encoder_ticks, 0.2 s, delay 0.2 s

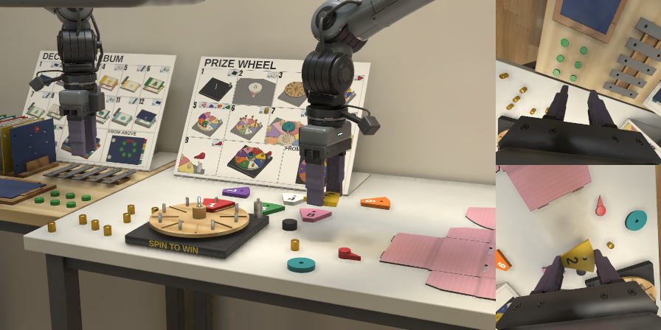R joints 77 45 -113 117 -64 -23 80, 338 -208 80, 0 0 -100, -98 20 0, 57. L joints 88 59 -120 113 -61 -13 60, 380 321 109, 0 0 -100, 99 17 0, 38. Torso joints 597. Base. Camera -765 -542 421, 89 39 -24, 40 -92 -1
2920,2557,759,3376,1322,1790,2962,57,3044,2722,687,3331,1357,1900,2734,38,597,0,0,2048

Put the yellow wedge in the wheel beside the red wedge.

2954,2414,712,3372,1325,1797,2496,47,3045,2722,687,3332,1356,1901,2734,38,596,0,0,2048
